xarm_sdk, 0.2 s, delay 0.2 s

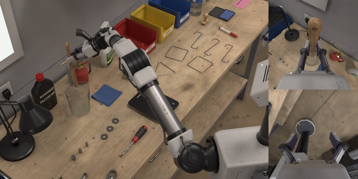R 564 -247 412, 0 0 -100, 0 -100 0, 96. L 692 645 348, 15 83 -54, 98 -18 0, 19. Camera -672 536 1479, 70 -9 -71, -14 -99 -1
right.set_servo_cartesian([564.0, -247.1, 412.1, 179.9, 0.1, 0.0])
right.set_gripper_position(850)
left.set_servo_cartesian([691.8, 645.2, 347.9, -179.8, -57.1, 79.6])
left.set_gripper_position(170)

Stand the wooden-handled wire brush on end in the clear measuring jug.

right.set_servo_cartesian([564.0, -246.9, 412.2, 180.0, 0.1, 0.0])
left.set_servo_cartesian([687.0, 650.3, 266.5, -179.7, -57.2, 79.5])
left.set_gripper_position(0)
